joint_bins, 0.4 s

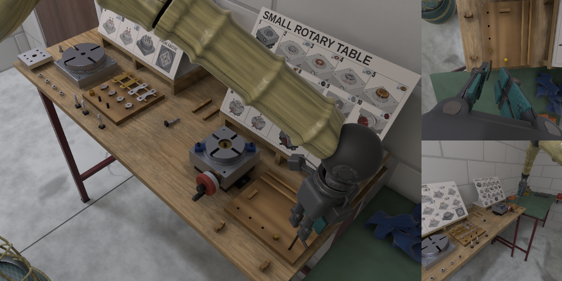R joints 129 25 -52 78 -142 64 -139, 611 -824 1012, 5 13 -99, 91 -42 -1, 24. Torso joints 655. Base. Camera 181 -946 1650, 53 45 -71, 65 -76 0

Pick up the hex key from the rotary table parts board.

125 134 130 127 131 126 129 55 128 128 128 128
